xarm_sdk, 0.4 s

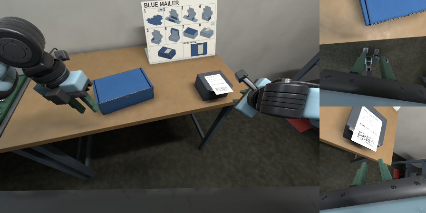R 510 -305 948, 68 -16 -71, 52 -58 63, 30. L 431 217 991, 2 -17 -98, -4 -98 17, 36. Base. Head -1 52. Camera 183 -1 1316, 61 -1 -79, -1 -100 0
right.set_servo_cartesian([509.8, -304.5, 947.9, 138.6, -18.3, 57.0])
right.set_gripper_position(232)
left.set_servo_cartesian([431.1, 217.0, 991.4, 170.1, -1.5, -2.2])
left.set_gripper_position(275)
base.move(0.0, 0.0, 0.0)
head.move(-0.7, 52.2)

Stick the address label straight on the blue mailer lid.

right.set_servo_cartesian([513.8, -289.8, 939.1, 114.6, -12.2, 83.9])
left.set_servo_cartesian([431.3, 217.0, 991.7, 170.1, -1.5, -2.2])
